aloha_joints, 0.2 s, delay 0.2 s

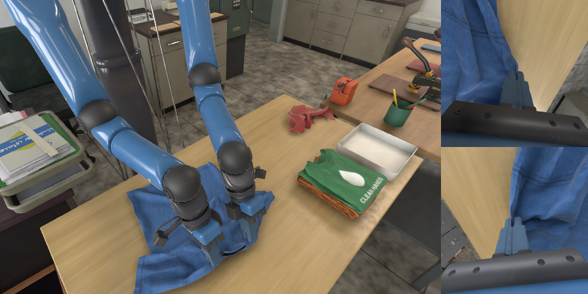R joints -11 22 73 0 -73 -82, 643 -102 51, 36 8 -93, -93 -5 -37, 3. L joints -23 29 61 -8 -70 -61, 650 9 50, 37 -2 -93, 93 9 37, 3. Torso joints 724. Base. Camera 872 -259 650, -59 45 -66, 60 80 0
[-0.394, 0.512, 1.072, -0.136, -1.226, -1.067, 0.03, -0.198, 0.390, 1.269, 0.004, -1.278, -1.439, 0.04, 0.724, 0.000, 0.000, 0.000]

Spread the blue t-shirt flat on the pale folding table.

[-0.382, 0.586, 0.859, -0.182, -1.024, -1.036, 0.19, -0.189, 0.437, 1.112, 0.006, -1.101, -1.448, 0.20, 0.724, 0.000, 0.000, 0.000]
